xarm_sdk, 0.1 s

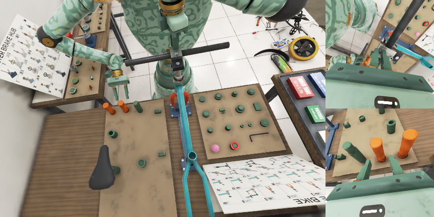R 291 -319 73, 82 1 -57, 1 -100 0, 50. L 316 1 407, 0 0 -100, 96 27 0, 8. Base. Camera 746 -36 787, -44 -7 -90, 10 99 -13
right.set_servo_cartesian([290.7, -318.8, 73.3, -180.0, -54.9, 0.7])
right.set_gripper_position(389)
left.set_servo_cartesian([316.2, 1.1, 406.6, 180.0, -0.1, 105.5])
left.set_gripper_position(64)
base.move(0.0, 0.0, 0.0)

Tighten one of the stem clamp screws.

right.set_servo_cartesian([291.0, -319.0, 73.2, -179.9, -54.9, 0.7])
left.set_servo_cartesian([316.4, 0.7, 405.4, 180.0, -0.1, 88.5])
left.set_gripper_position(149)
